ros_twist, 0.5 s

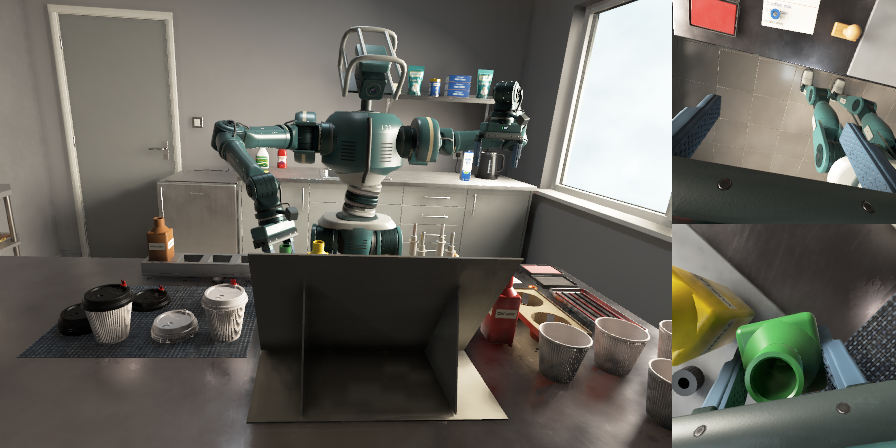R 581 -248 96, 20 28 -94, 82 -58 0, 55. L 279 381 342, 0 0 -100, 0 -100 0, 110. Base. Camera 1462 -202 467, -96 8 -27, 7 100 5

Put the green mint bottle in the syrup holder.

right_twist: {linear: {x: 0.000, y: 0.000, z: 0.065}, angular: {x: 0.00, y: 0.00, z: 0.00}}
right_gripper: {position: 0.046}
left_twist: {linear: {x: 0.000, y: 0.000, z: 0.000}, angular: {x: 0.00, y: 0.00, z: 0.00}}
left_gripper: {position: 0.110}
cmd_vel: {linear: {x: 0.000, y: 0.000}, angular: {z: 0.000}}
